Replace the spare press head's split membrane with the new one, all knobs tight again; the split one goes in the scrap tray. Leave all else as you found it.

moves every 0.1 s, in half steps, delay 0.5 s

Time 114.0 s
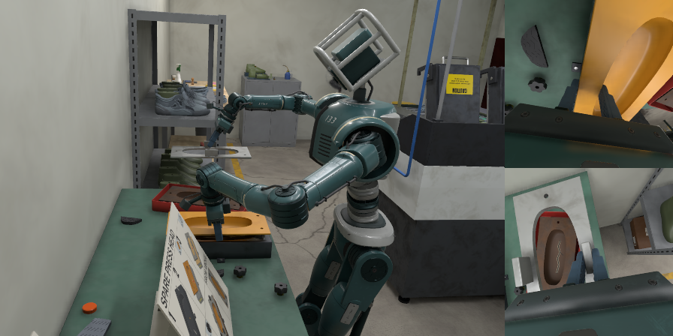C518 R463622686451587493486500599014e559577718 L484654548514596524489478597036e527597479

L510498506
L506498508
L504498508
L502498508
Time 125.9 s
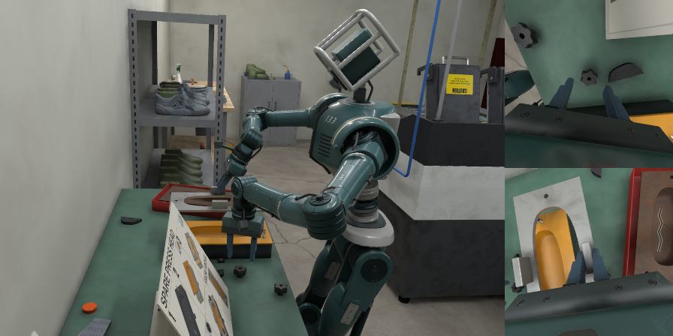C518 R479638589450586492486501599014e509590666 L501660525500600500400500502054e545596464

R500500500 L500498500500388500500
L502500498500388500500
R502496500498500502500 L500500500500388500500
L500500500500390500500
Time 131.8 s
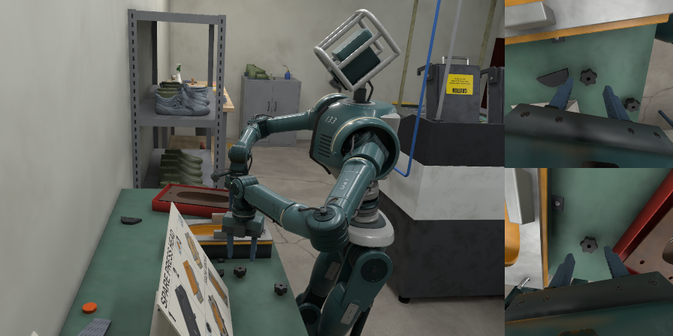C518 R496659602500600500438500578054e513596675 L501660525500600500597500478054e548603465

R500500498500394500500
R500500500502392500500
R500500500502392500500
R500500500500392498500
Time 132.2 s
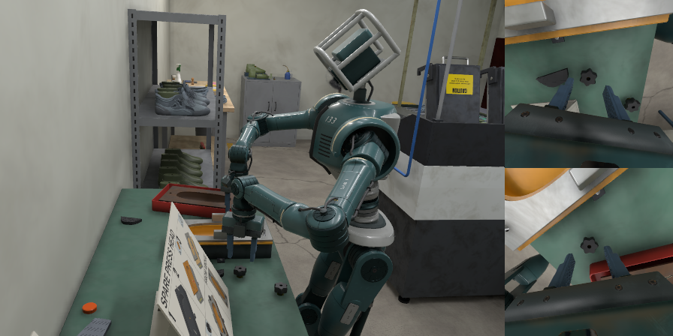C518 R497659602500600500401500511054e513593675 L501660525500600500597500478054e548603466

R498498500500394498500
R498500500500394500500
R500500500500392500500
R500500500500392500500
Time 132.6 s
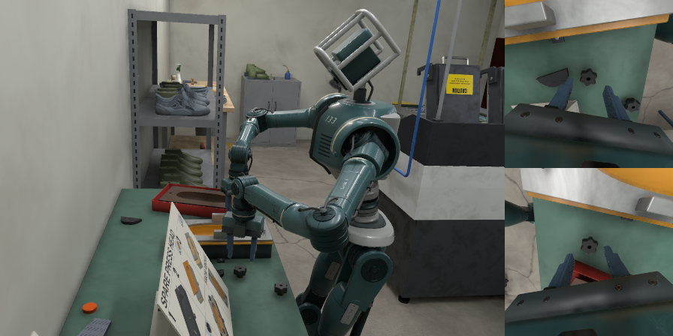C518 R497659602500600501421500438054e511589674 L501660525500600500597500478054e548603466

R500498500500394500500
R500500500500400500500e496482494
R500500500500436500500
R500500500502476500500
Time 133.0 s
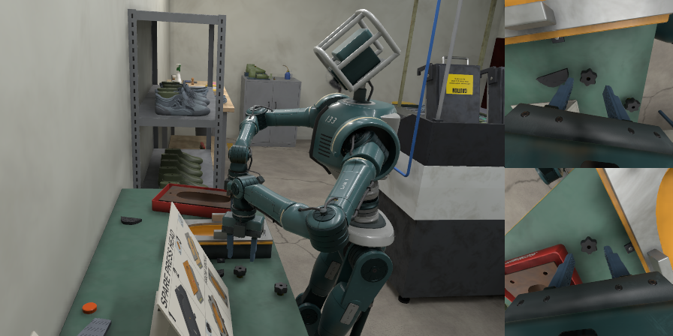C518 R496659602500600500487500401054e511587674 L501660525500600500597500478054e548603466

hold
R500500500500500500500
hold
hold
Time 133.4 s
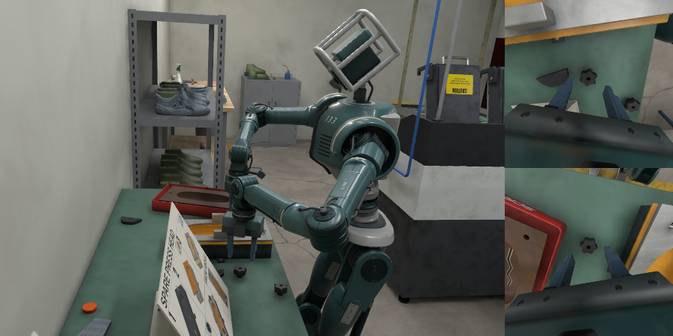C518 R496659602499600500557500418054e510584673 L501660525500600500597500478054e548603466

R498518500 L498518500500496500500
R498536500500498500500 L498536500500492500500
R498546500500496498500 L500546502500492500500
R500544500 L500544502
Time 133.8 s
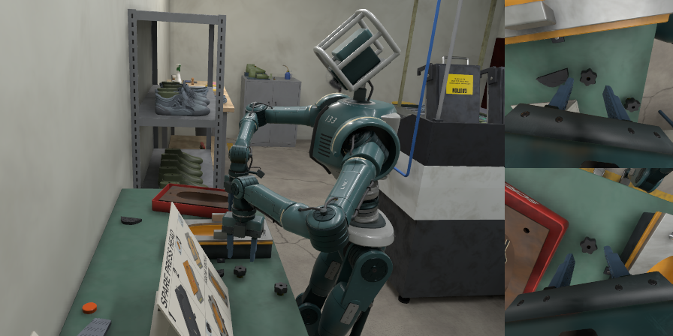C518 R497659602500600500560501420054e510583673 L501660525500600500597500478054e548603466

R500540500 L500538500
R500532502 L500530500
R500518502 L500516500
L500506500
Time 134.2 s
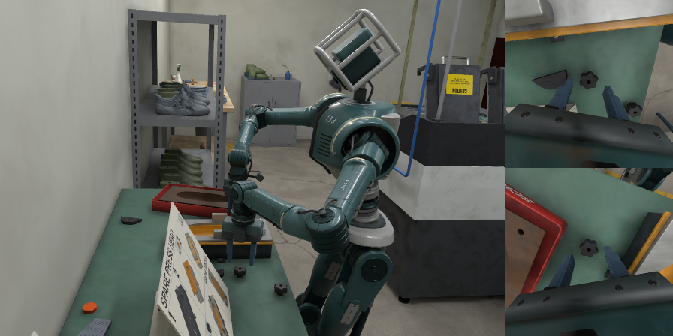C518 R496664602500600500561500421054e510585673 L501665525501600500598499481054e548605466

hold
R500500500500500500460 L500500500500500500460
R500500500500500500460 L500500500500500500460
R500500500500500500460 L500500500500500500460
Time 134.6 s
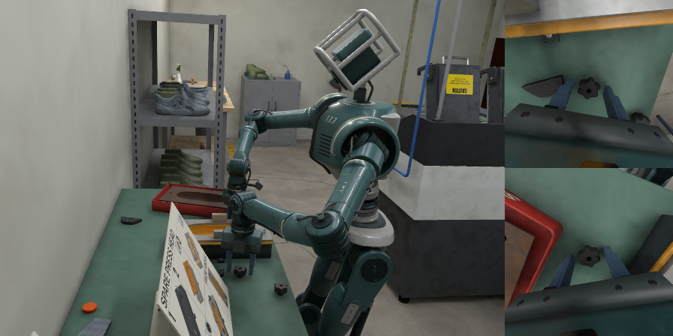C518 R496672602501600500561500421054e510590671 L501672525500600500598500482054e548608467

R500500500500500500460 L500500500502500500460
hold
hold
R500496500 L500496500
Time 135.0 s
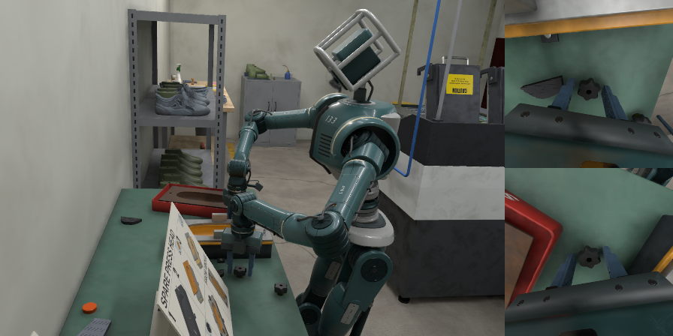C518 R496672602500600500562500421045e510590671 L501672525500600500598500482044e549608467

R502476498 L498474500498498500500
R506452492500496500500 L492448504
R517438477500484500500 L478426515500492502500
R531436463500474500500 L463416525500484500500e457482517
